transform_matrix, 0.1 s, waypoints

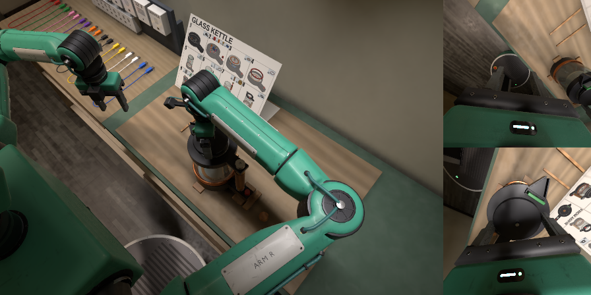R 502 -6 225, 0 0 -100, 79 61 0, 102. L 386 271 272, 0 -1 -100, 59 -81 1, 59. Base. Camera 217 -350 916, 35 37 -86, 65 -75 -6
right matrix: -0.612 0.791 0.003 0.502 0.791 0.612 -0.002 -0.006 -0.003 0.001 -1.000 0.225; gripper: 0.102
left matrix: 0.808 0.589 0.001 0.386 0.589 -0.808 -0.010 0.271 -0.005 0.009 -1.000 0.272; gripper: 0.059
base: 0.000 0.000 0.000

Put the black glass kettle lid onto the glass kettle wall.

right matrix: -0.616 0.788 0.005 0.504 0.788 0.616 0.001 -0.007 -0.003 0.004 -1.000 0.223; gripper: 0.097
left matrix: 0.803 0.595 0.004 0.386 0.595 -0.803 0.004 0.271 0.006 -0.001 -1.000 0.272
